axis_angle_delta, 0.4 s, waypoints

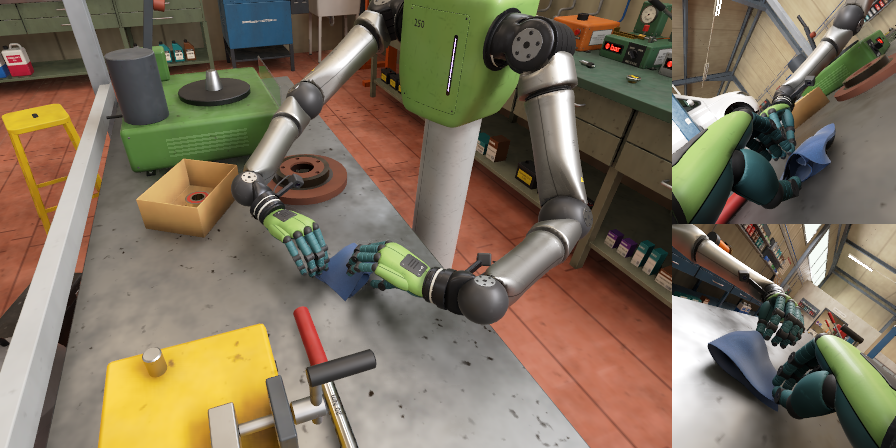R 578 189 26, -8 58 -81, -10 80 59, 0, tips 15 41 123, 21 54 125, 4 55 125, -12 57 122, -28 59 110. L 523 273 40, 22 -66 -72, -23 68 -70, 34, tips 15 -22 124, 21 -71 125, 4 -71 125, -13 -72 122, -28 -73 109. Camera 915 716 581, -47 -66 -59, -81 59 -1

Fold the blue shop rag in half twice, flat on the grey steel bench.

right position: 0.1 -0.1 -0.5; rotation: -0.78 -0.62 -0.02 0.1; gripper: 0.4; thumb: 0.0 -0.3 0.1; index: 0.0 0.2 0.1; middle: 0.0 0.2 0.0; ring: 0.0 0.0 0.0; little: 0.0 0.0 0.0
left position: 0.1 -0.2 -0.3; rotation: -0.97 -0.25 0.00 0.5; gripper: 3.4; thumb: 0.0 0.1 0.0; index: 0.0 0.0 0.0; middle: 0.0 0.0 0.0; ring: 0.0 0.0 0.0; little: 0.0 0.0 0.0
